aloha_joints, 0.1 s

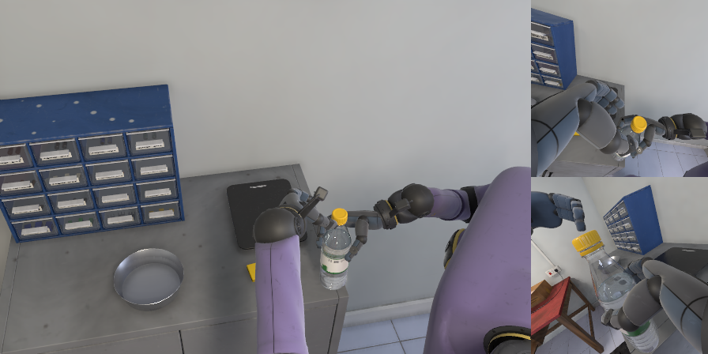R joints 42 18 -50 126 -158 61 -83, 444 64 125, 1 90 -43, 100 -1 -1, 50, tips 18 8 106, 26 74 107, 7 74 107. L joints 104 54 -80 107 120 -55 46, 468 114 260, -44 -65 -62, -89 43 17, 54, tips 17 -5 106, 26 -75 107, 7 -75 107. Torso joints 320. Camera 179 756 997, 40 -62 -68, -83 -55 2
[1.814, 0.940, -1.394, 1.864, 2.103, -0.957, 0.807, 0.65, 0.017, -0.005, 0.106, 0.026, -0.075, 0.107, 0.007, -0.075, 0.107, 0.727, 0.318, -0.878, 2.198, -2.758, 1.067, -1.450, 0.61, 0.018, 0.008, 0.106, 0.026, 0.074, 0.107, 0.007, 0.074, 0.107, 0.320]

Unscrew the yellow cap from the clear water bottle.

[1.666, 0.905, -1.313, 1.762, 2.283, -0.949, 0.533, 0.65, 0.017, -0.006, 0.106, 0.026, -0.075, 0.107, 0.007, -0.075, 0.107, 0.763, 0.316, -0.888, 2.196, -2.738, 1.116, -1.460, 0.42, 0.019, 0.058, 0.086, 0.026, 0.038, 0.093, 0.007, 0.053, 0.102, 0.320]
